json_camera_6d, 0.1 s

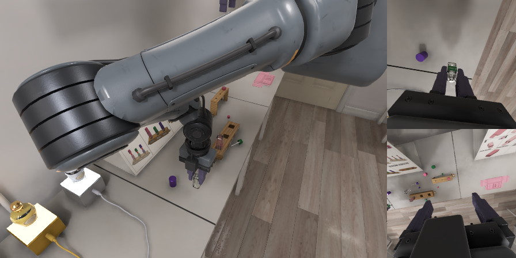R 145 -519 912, 0 77 64, 46 -56 68, 94. L 11 148 668, -1 77 64, 89 30 -35, 24. Camera 1440, 0 -77 -64
{"right": {"position": [0.145, -0.519, 0.912], "rotation": [-0.886, -0.300, 0.354, 0.464, -0.564, 0.683], "gripper": 0.094}, "left": {"position": [0.011, 0.148, 0.668], "rotation": [0.460, -0.569, 0.682, 0.888, 0.299, -0.349], "gripper": 0.024}}

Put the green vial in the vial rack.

{"right": {"position": [0.145, -0.519, 0.912], "rotation": [-0.886, -0.300, 0.354, 0.464, -0.564, 0.683], "gripper": 0.094}, "left": {"position": [0.022, 0.123, 0.678], "rotation": [0.583, -0.514, 0.629, 0.812, 0.373, -0.448], "gripper": 0.019}}
